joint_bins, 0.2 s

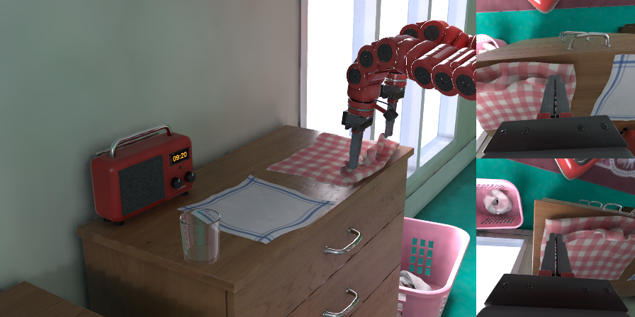R joints 58 7 32 26 78 -39 2, 252 -537 912, 11 9 -99, 65 75 14, 2. L joints -26 21 -22 7 -22 -31 19, 433 -320 910, 8 -6 -100, 69 72 1, 1. Torso joints 776. Camera 961 1156 1504, -14 -93 -35, -99 16 -3

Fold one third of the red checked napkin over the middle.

97 130 127 121 101 128 126 14 112 136 141 117 147 140 134 0 128
